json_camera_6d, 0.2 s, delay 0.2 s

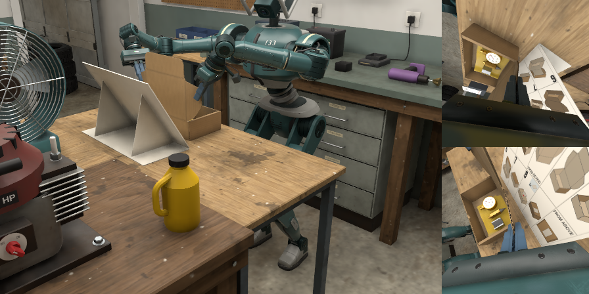R -306 -266 1771, 30 93 -23, -90 19 -41, 2. L -78 -175 1561, -43 71 56, -47 35 -81, 2. Base. Camera 637, -1 -92 -40
{"right": {"position": [-0.306, -0.266, 1.771], "rotation": [0.334, -0.323, -0.886, -0.895, 0.185, -0.405], "gripper": 0.002}, "left": {"position": [-0.078, -0.175, 1.561], "rotation": [0.771, 0.612, -0.176, -0.466, 0.353, -0.812], "gripper": 0.002}, "base": [0.000, 0.000, 0.000]}

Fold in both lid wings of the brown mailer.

{"right": {"position": [-0.291, -0.268, 1.774], "rotation": [0.107, -0.289, -0.951, -0.988, 0.075, -0.134], "gripper": 0.000}, "left": {"position": [-0.074, -0.182, 1.575], "rotation": [0.860, 0.507, 0.058, -0.171, 0.394, -0.903], "gripper": 0.000}, "base": [0.000, 0.000, 0.000]}
